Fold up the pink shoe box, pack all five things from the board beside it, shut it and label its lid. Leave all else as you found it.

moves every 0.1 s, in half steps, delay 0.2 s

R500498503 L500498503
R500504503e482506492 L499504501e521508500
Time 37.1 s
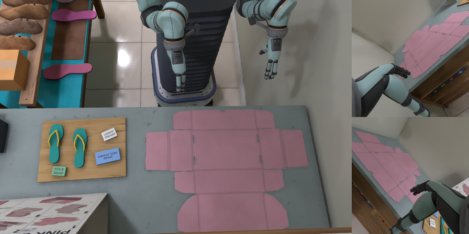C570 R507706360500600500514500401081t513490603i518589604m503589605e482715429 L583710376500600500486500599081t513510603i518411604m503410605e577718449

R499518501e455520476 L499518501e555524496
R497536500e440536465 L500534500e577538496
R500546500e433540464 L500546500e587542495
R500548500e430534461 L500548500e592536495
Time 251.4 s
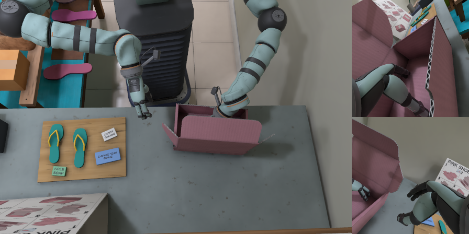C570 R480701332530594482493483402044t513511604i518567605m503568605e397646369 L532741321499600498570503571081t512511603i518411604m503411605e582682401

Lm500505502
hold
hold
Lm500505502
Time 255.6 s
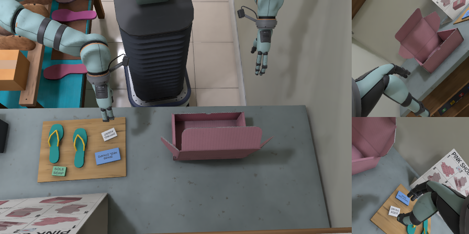C570 R453704328501600499505499400044t513511604i518567605m503568605e383640377 L573704375502598479495521598081t513511603i518411604m504410605e614642464

hold
R497494505
R497494505
hold
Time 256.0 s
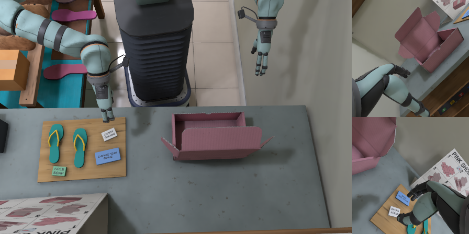C570 R453704328501600499505499400044t513511604i518567605m503568605e383640377 L574704375501598479495521598081t513511603i518411604m504410605e614642465

hold
hold
hold
hold
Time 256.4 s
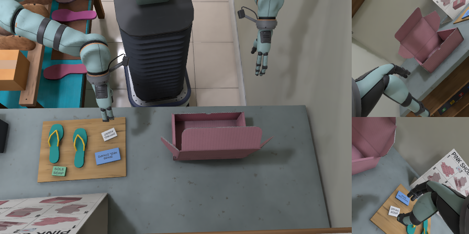C570 R453703329501600499505499400044t513511604i518567605m503568605e383640378 L574704375501598479495521598081t513511603i518411604m504410605e614642464

hold
Le503514500
Le504522502
Le505524503
Le505526503
Le508532506
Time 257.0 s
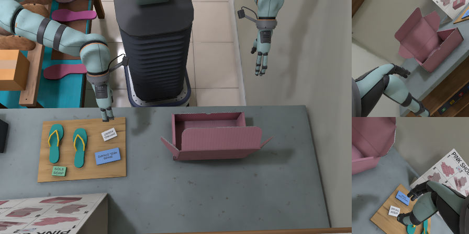C570 R453703329501600499505499400044t513511604i518567605m503568605e383640378 L574704375502598479495521598081t513511603i518411604m504410605e614646465

Le507548502
Le508564503
Le509588508
Le504606504
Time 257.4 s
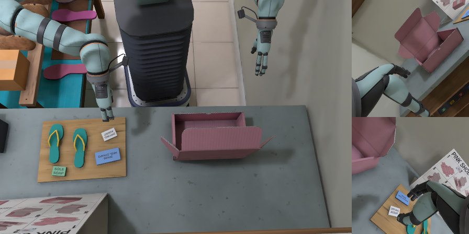C570 R453703329501600499505499400044t513511604i518567605m503568605e383640378 L573704375501598479495521598081t513511603i518411604m504410605e615651466

Le495620497
Le484630491
Le471630483
Le459626475
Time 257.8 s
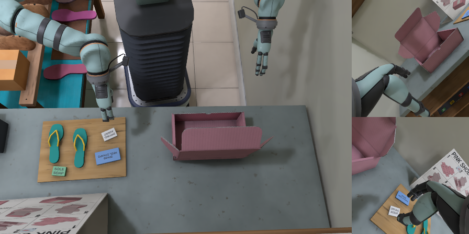C570 R453703329501600499505499400044t513511604i518567605m503568605e383640378 L574704375501598479495521598081t513511603i518411604m504410605e616673467

Le447622467
Le434614459
L497496500e423604453
Le419590449
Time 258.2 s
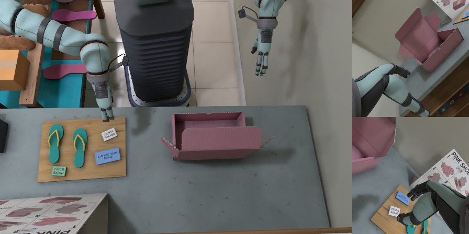C570 R453703329501600499505499400044t513511604i518567605m503568605e383640378 L574704376501598479495521598081t513511603i518411604m504410605e603707461

Le444554461
hold
hold
hold
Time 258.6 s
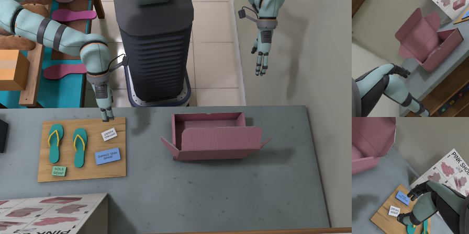C570 R453703328501600499505499400044t513511604i518567605m503568605e383640378 L574704375501598479495521598081t513511603i518411604m504410605e592719454

hold
B507500501
B521501503
B534502505
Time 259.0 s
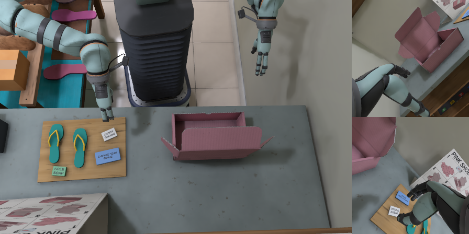C570 R453703329501600499505499400044t513511604i518567605m503568605e383640378 L574704375501598479495521598081t513511603i518411604m504410605e592719454

B541502505
B540501505
B530501504
B515501502
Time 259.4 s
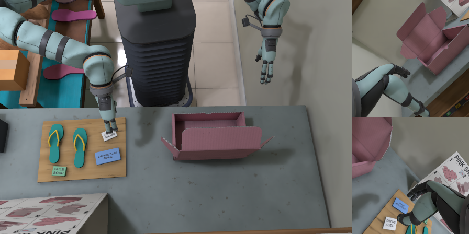C570 R459704313501600500507500400044t513511604i518567605m503568605e389641359 L579704361502598479493521598081t513511603i518411604m504410605e596719439

hold
hold
hold
hold
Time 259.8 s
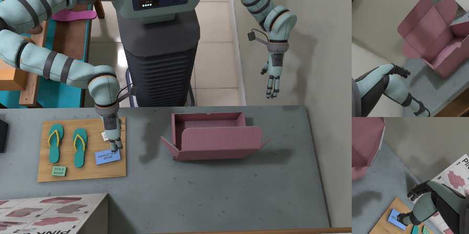C570 R461704307501600500507500400044t513511604i518567605m503568605e389640356 L581704356502598479493521598081t513511603i518411604m504410605e598719436

hold
hold
hold
hold
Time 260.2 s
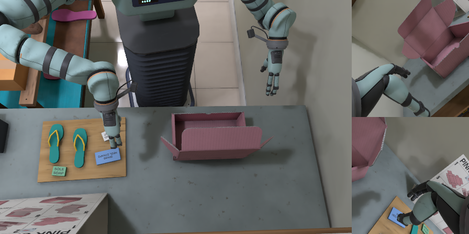C570 R461704307501600500507500400044t513511604i518567605m503568605e390640355 L581705356502598480493520598081t513511603i518411604m504410605e597719435

hold
hold
Re495530494
Re485564495
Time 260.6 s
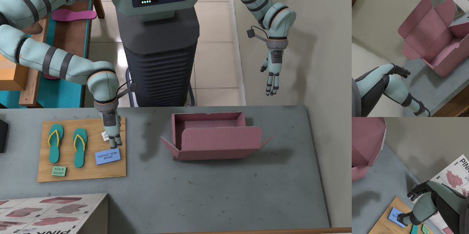C570 R461703308501600499507499400044t513511604i518567605m503568605e390640355 L580704357502598479493521598081t513511603i518411604m504410605e597719436

Re485576495
R498498504e490580495
Re500584494
Re503588497
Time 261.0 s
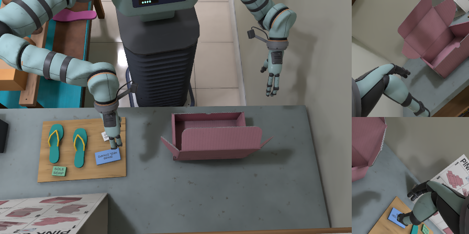C570 R461703308501600500507500400044t513511604i518567605m503568605e387655354 L581704357502598479493521598081t513511603i518411604m504410605e597719436

Re510594499
Re520600501
Re530602503
Re541604507
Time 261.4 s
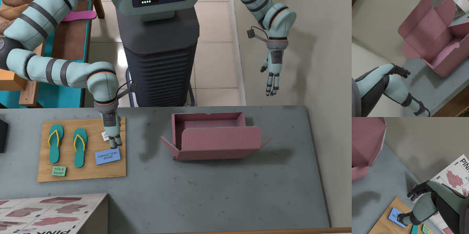C570 R461703308501600500507500400044t513511604i518567605m503568605e388670354 L580704357502598479493521598081t513511603i518411604m504410605e597719436

R501498501e555606510
Re569604514
Re583598517
R500498503e580580517
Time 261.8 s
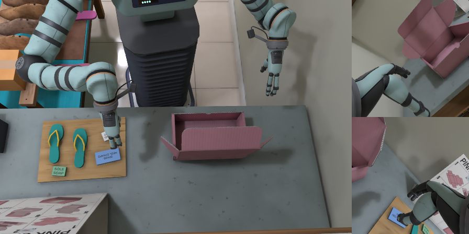C570 R461703308502600500507500400044t513511604i518567605m503568605e400697357 L580704357502598479493521598081t513511603i518411604m504410605e597719436

Re548542511
hold
hold
hold
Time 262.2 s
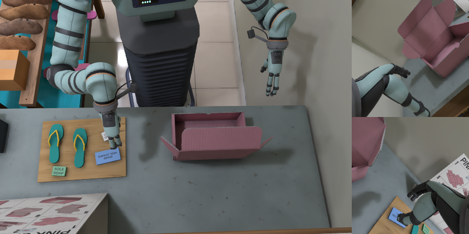C570 R461703308502600500507500400044t513511604i518567605m503568605e409708359 L581704357502598479493521598081t513511603i518411604m504410605e597719435

R479524516500480500500t500497500i500504500m500504500
R457552530501462501500t500496500
R448564535499456501500t500497500
R451568535500458500500e457550581
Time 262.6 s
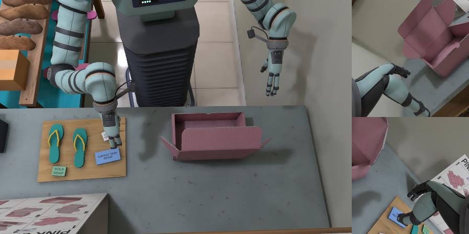C570 R458708310501600500517500402047t513509604i518569605m503569605e404713366 L581704357502598479493521598081t513511603i518411604m504410605e597719436

R459574532501468501500e471546579
R467574524501478501500e482538570
R482546513500488500500
hold
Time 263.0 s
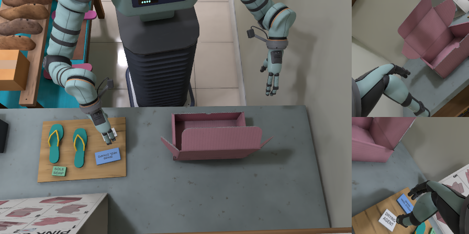C570 R449721316501600500542500409051t513508604i518571605m503571605e398721380 L580704357502598479493521598081t513511603i518411604m504410605e597719436

hold
hold
hold
hold
hold
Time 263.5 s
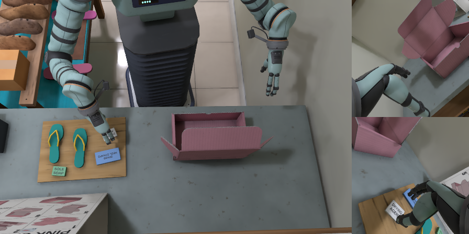C570 R447728317501600500546500411051t513508604i518571605m503571605e396724385 L580704357502598479493521598081t513511603i518411604m504410605e597719435

R500498500
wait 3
R497522505496496498500
R494546508492494497500
R495548507493496498500
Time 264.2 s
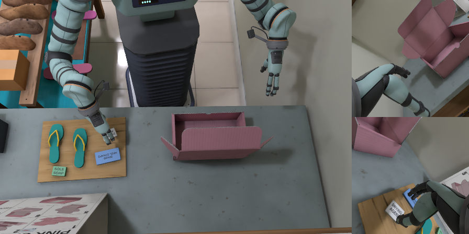C570 R447728317501600500546500411051t513508604i518571605m503571605e397724385 L581704357502598479493521598081t513511603i518411604m504410605e597719435

R497540503497498500500
R500522500
hold
R500498503
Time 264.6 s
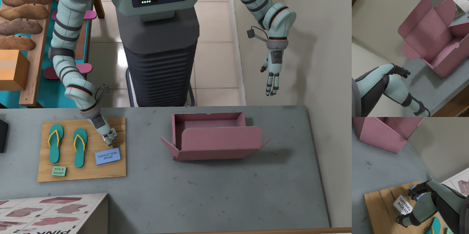C570 R446738318502600496549496413051t513507604i518571605m503572605e397728394 L580704357502598479493521598081t513511603i518411604m504410605e597719435

hold
Rt500504500i500496500m500497500
Rt500509500i500491500m500491500
Rt500513500i500487500m500488500
Rt500503500i500498500m500497500
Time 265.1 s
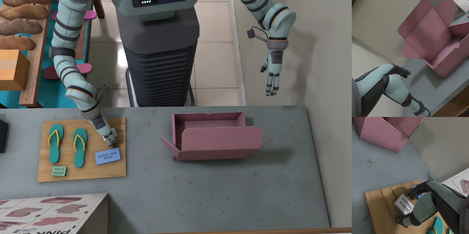C570 R446739318502600497549496413051t512508604i518570605m503571605e397728394 L581704357502598479493521598081t513511603i518411604m504410605e597719435

Rt501506500i499498500m500500499
Rt501509499i499496499m500499499
hold
hold
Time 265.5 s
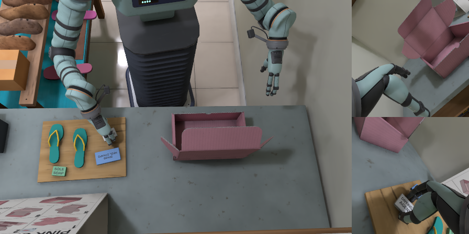C570 R446739318502600497549496413036t512514605i518562605m503564605e397728394 L581704357502598479493521598081t513511603i518411604m504410605e597719435

Rt501507499i500495500m500498500
Rt501507499m500498500
Ri500494499m500498500
R500494500t501508499i500494499m500498500
R501476501m500498500
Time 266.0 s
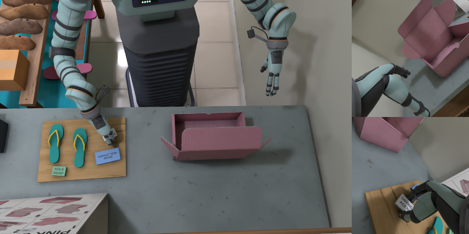C570 R446739318502600497549496413031t513517604i518560605m503561605e397728394 L581704357502598479493521598081t513511603i518411604m504410605e597719435

R505452503m500498500
R511428503e501480459
R514420506e501474451
R510448505t500506499i500496500m500497500
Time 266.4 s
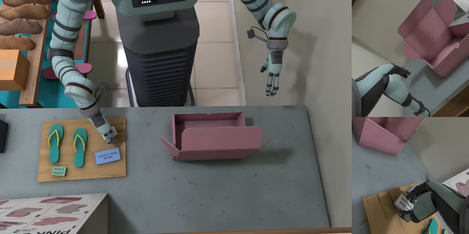C570 R448729318502600496549496413024t513522604i518557605m503560605e397725388 L580704357502598479493521598081t513511603i518411604m504410605e597719435

R503482503t500504499m500497499
R499494501t499496501i500503501m500499500
hold
R499500501t499493501i500506500m500503501
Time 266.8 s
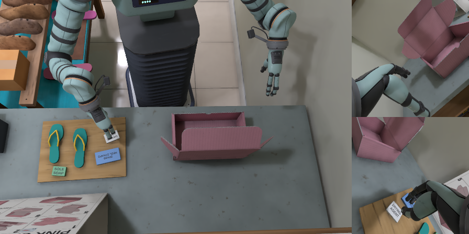C570 R449723318502600496549496413017t513526603i518554605m503557604e396723384 L581704357502598479493521598081t513511603i518411604m504410605e597719435

R497516497t500490501i500509500m500508501
R499530493501500501500t500486500i500514500m500513500
R498536491t500488500m500512500
R498538491503500500500t500492500
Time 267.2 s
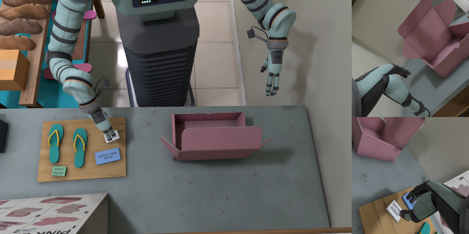C570 R449727317501600497549497413037t513515605i518564605m503564606e397724385 L581704357502598479493521598081t513511603i518411604m504410605e597719435

R499536496
R499534499501500501500
R497532500e512514516
R499530501
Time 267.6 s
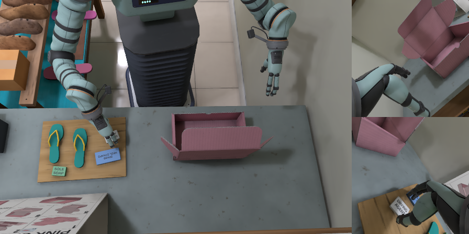C570 R448735316501600499549499413052t512507605i518571605m503572605e398726389 L580704357502598479493521598081t513511603i518411604m504410605e597719435

R499516501
hold
R499504501
hold
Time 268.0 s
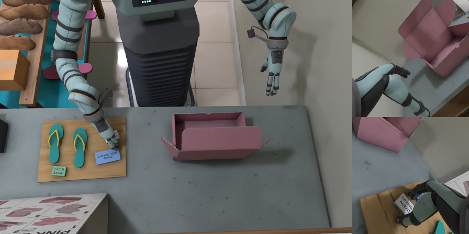C570 R448739316500600499549499413052t512507605i518571605m503572605e400728390 L581704357502598479493521598081t513511603i518411604m504410605e597719435

Rt500503500i500497500m500497500
Rt500509500i500492500m500492500
Rt500512500i500488500m500488500
Ri500488500m500488500
Ri500495500m500495500
Rt501511500i500495500m500495500
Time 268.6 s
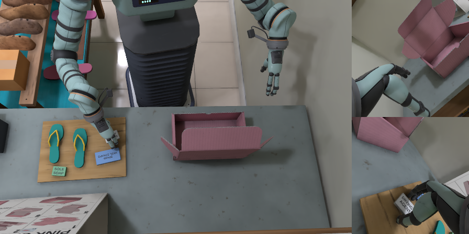C570 R448739316500600499549499413043t512508605i518563606m503564605e399728390 L581704357502598479493521598081t513511603i518411604m504410605e597719435

Rt501502500i500497500m500499500
Rt501506499i500494499m500498499
R500498500t501511499i500492498m500497499
R500488500t501513499i500492498
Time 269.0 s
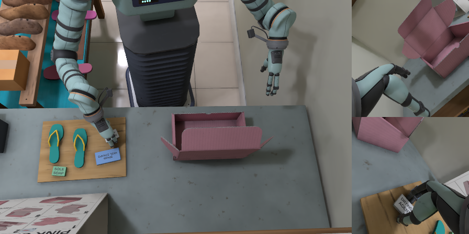C570 R448739316500600499549499413039t512508605i518559606m503558605e400728390 L581704357502598479493521598081t513511603i518411604m504410605e597719435

R501472501t501513498i500492498m500496499
R504456502i500491498m500496499
R508438503m500495499
R511428503i499491498
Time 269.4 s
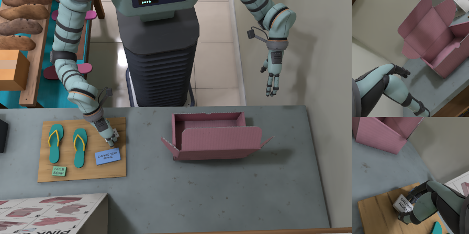C570 R449735315501600499549499413030t513514604i518556605m503556605e399727389 L580704357502598479493521598081t513511603i518411604m504410605e597719435

R508454503t501510499
R501482501
R499496501
hold
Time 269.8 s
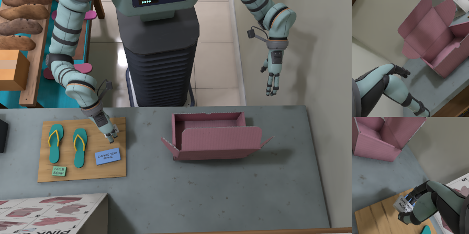C570 R451724316501600499549499413029t513513604i518554605m503554604e398722381 L581704357502598479493521598081t513511603i518411604m504410605e597719435

R500498503
hold
R522488507500510500500e522504491
R560474516500530500500e553504469
R589466525503542500500e580502455
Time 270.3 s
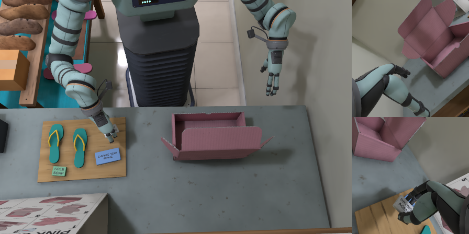C570 R452724316501600499547499412028t513513604i517554605m503554604e400723381 L580704357502598479493521598081t513511603i518411604m504410605e597719436

R599464530503544500500e607504455
R602466527500540500500
R602472521500534500500e625496475
R603478513500524500500e594476467
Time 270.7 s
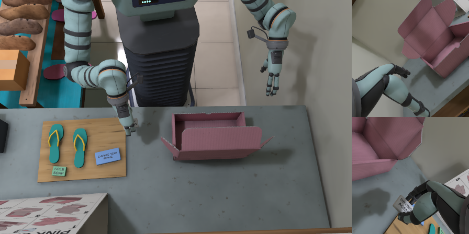C570 R470718321500600500520500402028t513513604i517554605m503554604e415723374 L581704357502598479493521598081t513511603i518411604m504410605e597719435

R603486504499512501500e555454451
R601494499e532438439
R598500496e530434441
R590508492e528436448
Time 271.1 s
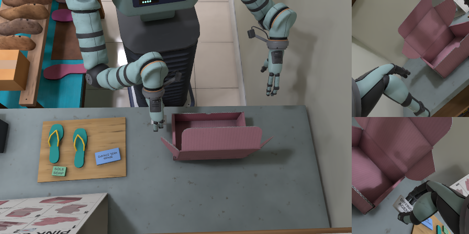C570 R497715323499600500505500400028t513513604i517554605m503554604e438715363 L581704357502598479493521598081t513511603i518411604m504410605e597719436

R577520493t500511498i500493498e523446463
R551540494e508468479
R520562498e488496495
R499574499502500496500
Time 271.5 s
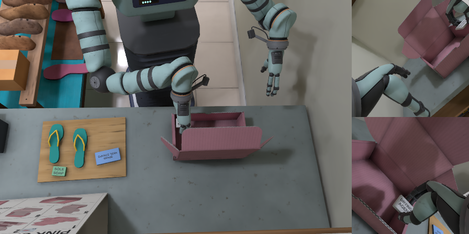C570 R513718322498600500505500400028t512513604i518554605m503554604e444706356 L581704357502598479493521598081t513511603i518411604m504410605e597719435

R494576500
R496566498
R497550500
R499528501
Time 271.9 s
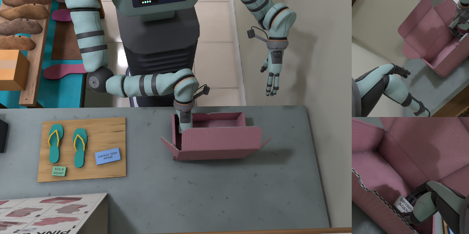C570 R515736321499600500505500400028t512513604i518554605m503554605e441708357 L581704357502598479493521598081t513511603i518411604m504410605e597719435

hold
R497500503
R497498503
hold
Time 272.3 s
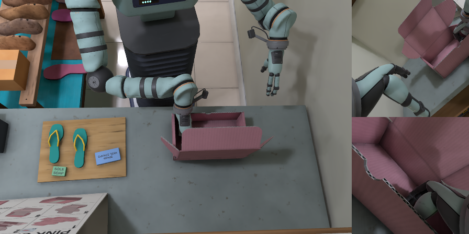C570 R515740321500600500505500400028t512513604i518554605m503554605e440709358 L581704357502598479493521598081t513511603i518411604m504410605e597719436

Rt501505500i500497499m500499500
Rt500499500i499500500m500499500
Ri500501500m500501500
Rt500499500i500502500m500502500
Rt500499500i500503500m500503500
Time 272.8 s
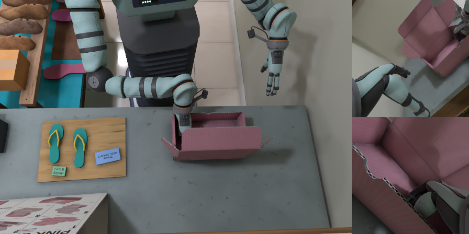C570 R515740321500600500505500400031t512511604i518554605m503555605e440709358 L581704357502598479493521598081t513511603i518411604m504410605e597719435

Rt500498500i500504500m500503500
Rt501495500i500513500m500510500
Rt501496500i500515500
Rt501499500i500514500m500507500
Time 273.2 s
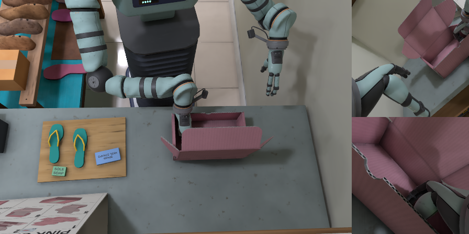C570 R515740321500600500505500400038t512509604i518559605m503560605e440709358 L581704357502598479493521598081t513511603i518411604m504410605e597719435

Rt500503500i500509500m500503500
Rt500505500
Ri500498500m500502500
R499478501i500495500m500502501
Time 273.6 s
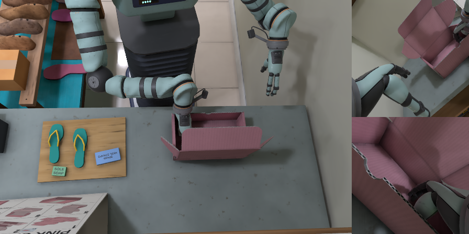C570 R515740321500600500505500400048t513509604i518573605m503566605e440709358 L581704357502598479493521598081t513511603i518411604m504410605e597719435

R497444503t500504500i500497500m500500501e506484489
R496416504t500508500i500496500m500497500e512478487
R493400504t500499500i500498500m500499500e518478487
R474410507t500498500m500501500e506488492
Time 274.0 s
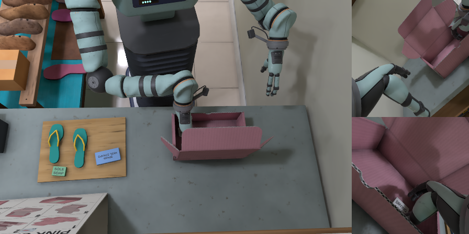C570 R514730321500600500505500400041t513514604i518569605m503566606e442707356 L581704357502598479493521598081t513511603i518411604m504410605e597719436

R443436514t500496500e479506500
R417462515e447516504
R399484513e411500494
R391498504e385476485
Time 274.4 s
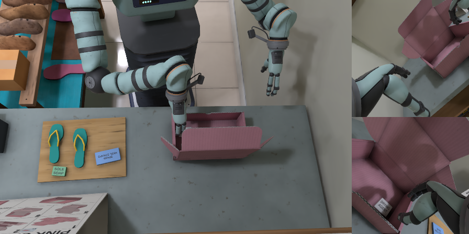C570 R506716323501600500506500400043t513512604i518567605m503567605e440706356 L581704357502598479493521598081t513511603i518411604m504410605e597719435

R390504488501502501500e387480499
R392506473501504501500
R397508463501506501500
R401510455501506501500
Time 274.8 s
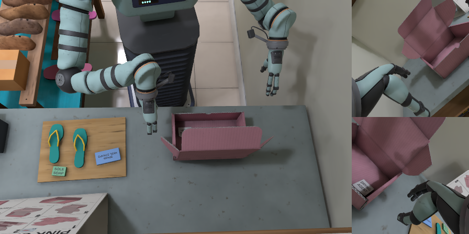C570 R480716321501600500504500400043t513512604i518567605m503567605e413704356 L581704357502598479493521598081t513511603i518411604m504410605e597719436

R399508450500506503500
R398506449499506501500
R398506452500506500500
R398504452500506500500
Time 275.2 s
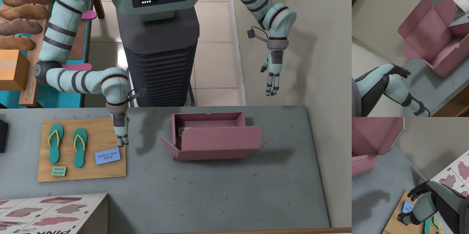C570 R461718311500600500500500400043t513512604i518567605m503567605e400704361 L581704357502598479493521598081t513511603i518411604m504410605e597719436

R399504453499506501500
R399504453499508501500
R401504452e470492524
R402508453499506501500
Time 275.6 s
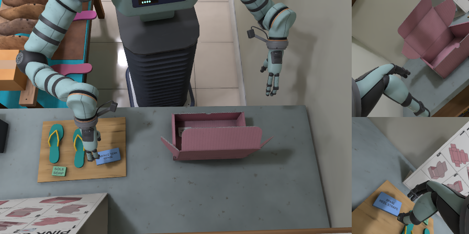C570 R436720298500600501495501400043t513512604i518567605m503567605e384699369 L580704357502598479493521598081t513511603i518411604m504410605e597719435

R405512456499506501500
R409522458499506501500
R415534458
R434532468
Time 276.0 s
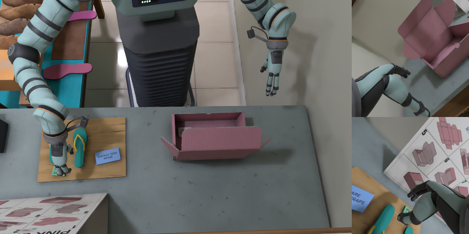C570 R418723289500600501492501400043t513512604i518567605m503567605e380698372 L580704357502598479493521598081t513511603i518411604m504410605e597719436

R470516487
hold
hold
hold
